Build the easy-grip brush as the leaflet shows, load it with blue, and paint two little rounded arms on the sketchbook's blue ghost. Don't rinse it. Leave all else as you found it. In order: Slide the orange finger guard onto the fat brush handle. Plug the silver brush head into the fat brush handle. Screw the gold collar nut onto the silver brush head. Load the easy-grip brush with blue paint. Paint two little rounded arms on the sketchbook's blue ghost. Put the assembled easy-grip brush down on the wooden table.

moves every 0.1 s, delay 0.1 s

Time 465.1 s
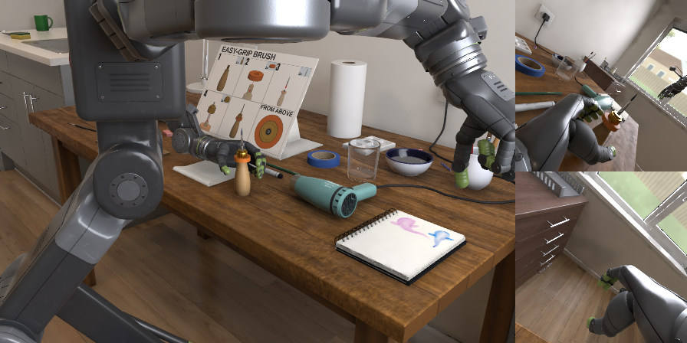C522 R571556381500600500570500429060t515510624i524584625m506584625r490540566l479539559e501497340 L493601511522518404403513480060t515491625i521416626m504416626r488416621l473413609e426543594

L494493525
L491485536
L490476537t500503500i500497500m500497500r500497500l500498499
L492472532t500503500i500497500l500498499
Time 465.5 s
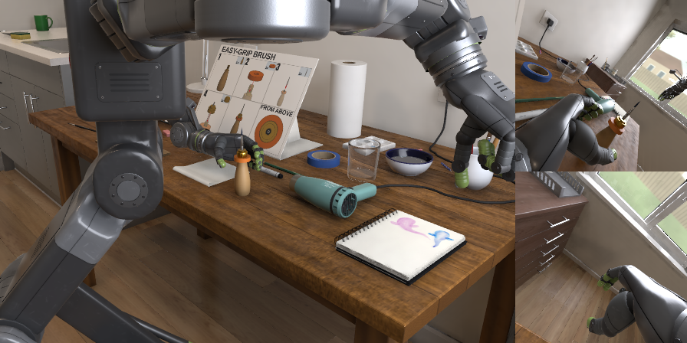C522 R571556381500600500570500429060t515510624i524584625m506584625r490540566l479539559e501497340 L491598520522518404403513480069t515495625i521411626m504411626r488410621l473408608e427535597

L495477523
L498485514500500500500
L500493506
hold
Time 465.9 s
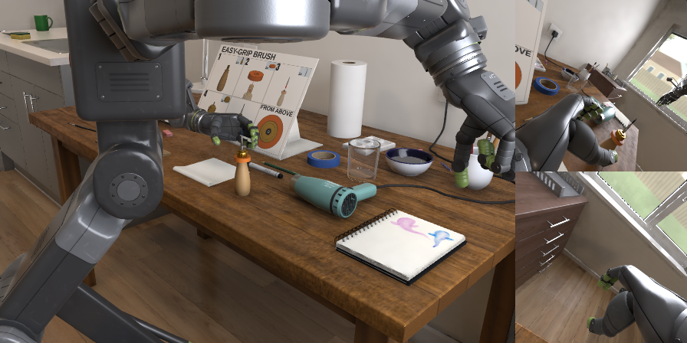C522 R571556381500600500570500429060t515510624i524584625m506584625r490540566l479539559e501497340 L488588531522519404403513480074t515498625i521409626m504409626r488408621l473410609e430519602

hold
hold
hold
hold
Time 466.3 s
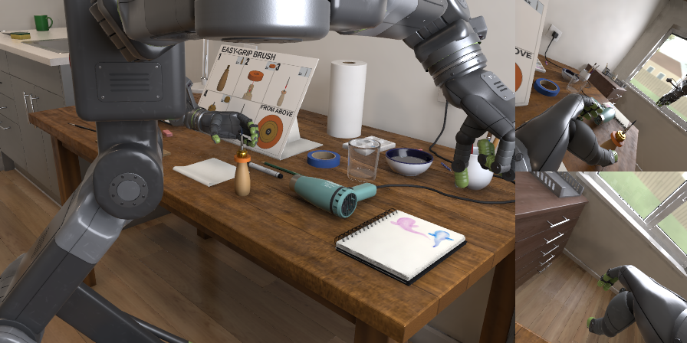C522 R571556381500600500570500429060t515510624i524584625m506584625r490540566l479539559e501497340 L488588531522518404403513480074t515498625i521409626m504409626r488408621l473410609e430520602

hold
hold
hold
hold
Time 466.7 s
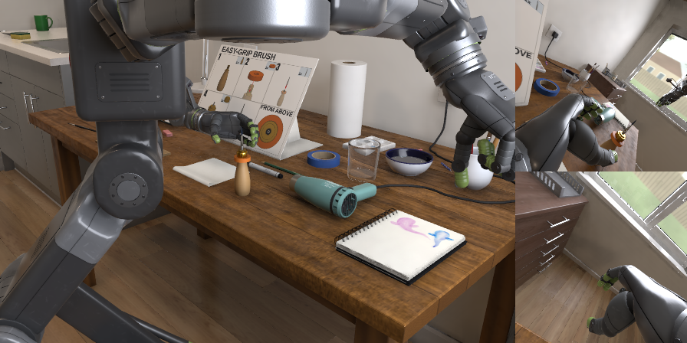C522 R571556381500600500570500429060t515510624i524584625m506584625r490540566l479539559e501497340 L488588531522518404403513480074t515498625i521409626m504409626r488408621l473410609e430520602

done
